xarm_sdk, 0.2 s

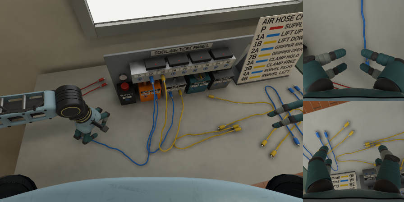R 302 -450 191, 0 0 -100, 0 100 0, 112, tips 19 -66 131, 19 66 131, -19 66 131, -19 -66 131. L 318 215 55, 0 -1 -100, -87 49 -1, 27, tips 19 22 109, 19 -22 109, -19 -22 109, -19 22 109. Base. Head 0 60. Camera 119 0 617, 51 0 -86, 0 -100 0
right.set_servo_cartesian([301.7, -449.9, 191.2, 179.9, 0.0, -179.9])
right.set_gripper_position(850)
right.move_thumb(18.6, -66.0, 131.1)
right.move_index(18.6, 66.0, 131.1)
right.move_middle(-18.6, 65.9, 131.1)
right.move_ring(-18.6, -65.9, 131.1)
left.set_servo_cartesian([318.1, 214.9, 55.5, -179.6, -0.6, -119.6])
left.set_gripper_position(207)
left.move_thumb(18.5, 21.6, 108.9)
left.move_index(18.6, -21.8, 109.4)
left.move_middle(-18.6, -22.2, 109.0)
left.move_ring(-18.6, 22.1, 109.0)
base.move(0.0, 0.0, 0.0)
head.move(-0.1, 59.6)

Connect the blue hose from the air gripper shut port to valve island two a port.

right.set_servo_cartesian([301.9, -450.1, 191.1, 180.0, 0.0, -179.9])
right.move_thumb(18.6, -65.8, 131.2)
right.move_index(18.6, 65.7, 131.2)
right.move_middle(-18.6, 65.7, 131.2)
right.move_ring(-18.6, -65.7, 131.2)
left.set_servo_cartesian([301.9, 268.7, 42.2, -180.1, -0.8, -107.1])
left.set_gripper_position(210)
left.move_thumb(18.5, 21.6, 109.0)
left.move_index(18.6, -21.7, 109.5)
left.move_middle(-18.6, -22.6, 109.2)
left.move_ring(-18.6, 22.3, 109.1)
base.move(0.1, 0.0, 0.0)
